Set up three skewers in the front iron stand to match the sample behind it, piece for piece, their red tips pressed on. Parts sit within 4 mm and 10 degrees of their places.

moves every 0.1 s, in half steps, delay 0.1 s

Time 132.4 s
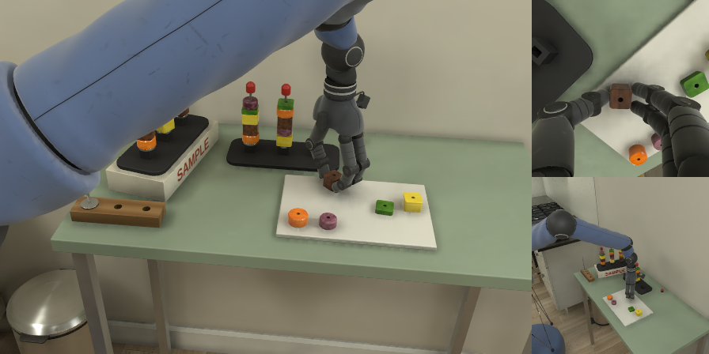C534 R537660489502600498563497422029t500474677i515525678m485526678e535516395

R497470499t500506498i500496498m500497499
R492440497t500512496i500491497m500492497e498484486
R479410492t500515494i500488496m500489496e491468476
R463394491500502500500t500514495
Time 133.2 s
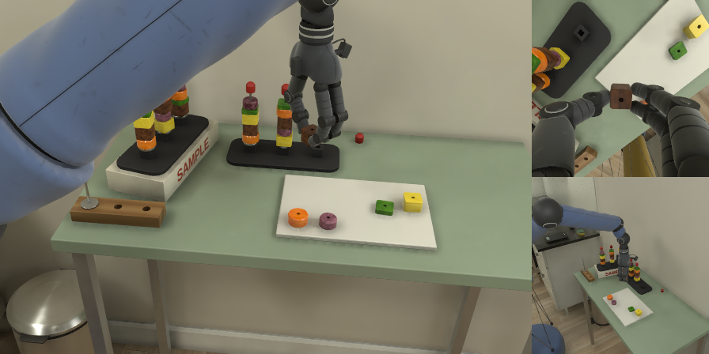C534 R519628485502600499555498416027t500476676i515524678m485525678e529501384

R388454478498520501500
R381462477498522501500
R378470476497524504500
R377476475497524504500
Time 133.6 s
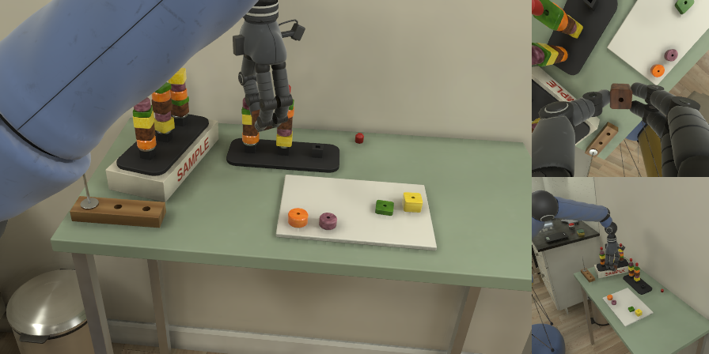C534 R494620481502600498540498408027t500476676i515524678m485525678e524495384

R377482475499526503500
R375488475499526503500
R375490475499526503500
R375492475499526503500e476490538
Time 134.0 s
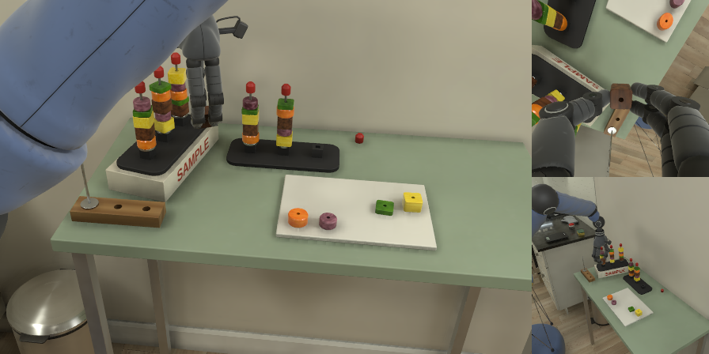C534 R467618476502600498521498402027t500476676i515524678m485525678e518490389

R375496475499524503500e476494543
R375498475499524503500e488516554
R377498475499522503500e486516560
R377500475499520503500e467496556
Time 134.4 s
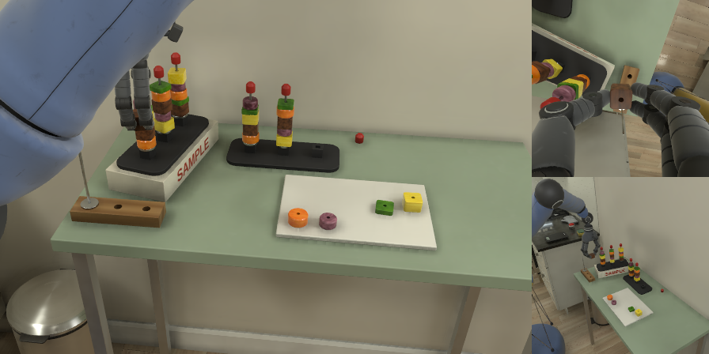C534 R441617471502600498503498400027t500476676i515524678m485525678e512489400

R375498475499520503500e451484555
R380500475497518504500e451486555
R406506480498512505500e474508552
R438510485500506504500e501530548
